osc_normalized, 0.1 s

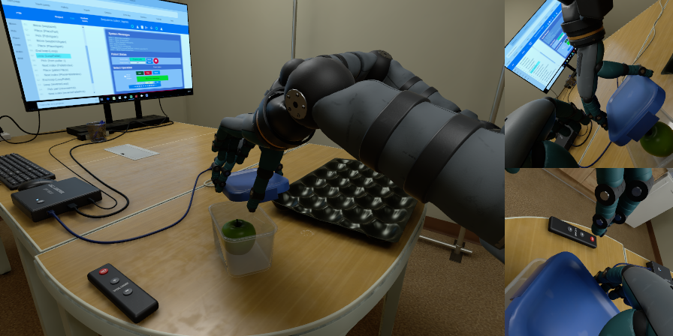R 507 -234 907, -3 -18 -98, 96 26 -8, 96, tips 15 -19 120, 21 114 121, 3 111 124, -13 109 122, -28 102 104. L 528 -98 965, 28 -32 -91, -15 92 -37, 90, tips 15 6 124, 21 -99 125, 4 -100 125, -13 -100 122, -27 -99 105. Camera 564 331 1132, -10 -94 -33, -99 11 0

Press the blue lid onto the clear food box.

[0.050, 0.027, -0.038, 0.020, 0.020, -0.002, -1.00, 0.000, 0.000, 0.000, 0.000, 0.000, 0.000, 0.000, 0.000, 0.000, 0.000, 0.000, 0.000, 0.000, 0.000, 0.000, 0.003, 0.034, 0.020, 0.000, 0.000, 0.000, -0.88, 0.000, 0.000, 0.000, 0.000, 0.000, 0.000, 0.000, 0.000, 0.000, 0.000, 0.000, 0.000, 0.000, 0.000, 0.000]
